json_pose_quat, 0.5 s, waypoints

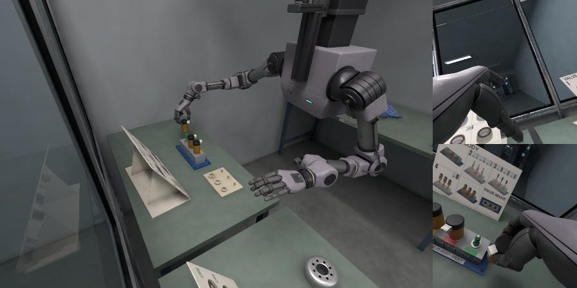R 476 -521 169, -3 19 -98, 99 16 0, 33, tips 15 20 124, 22 69 126, 5 68 125, -12 43 55, -28 40 51. L 411 263 280, 78 -24 -58, -62 -22 -75, 96, tips 15 12 123, 26 -105 124, 5 -106 125, -16 -106 122, -40 -102 103. Base. Camera 730 686 786, -31 -78 -54, -93 37 0
{"right": {"position": [0.476, -0.521, 0.169], "rotation": [0.073, -0.644, -0.759, -0.061], "gripper": 0.033, "thumb": [0.015, 0.020, 0.124], "index": [0.022, 0.069, 0.126], "middle": [0.005, 0.068, 0.125], "ring": [-0.012, 0.043, 0.055], "little": [-0.028, 0.040, 0.051]}, "left": {"position": [0.411, 0.263, 0.280], "rotation": [0.195, -0.661, 0.592, -0.417], "gripper": 0.096, "thumb": [0.015, 0.012, 0.123], "index": [0.026, -0.105, 0.124], "middle": [0.005, -0.106, 0.125], "ring": [-0.016, -0.106, 0.122], "little": [-0.040, -0.102, 0.103]}, "base": [0.000, 0.000, 0.000]}

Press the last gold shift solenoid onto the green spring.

{"right": {"position": [0.485, -0.492, 0.196], "rotation": [0.079, -0.455, -0.886, -0.041], "gripper": 0.018, "thumb": [0.019, 0.048, 0.116], "index": [0.021, 0.054, 0.121], "middle": [0.005, 0.055, 0.120], "little": [-0.027, 0.039, 0.051]}}
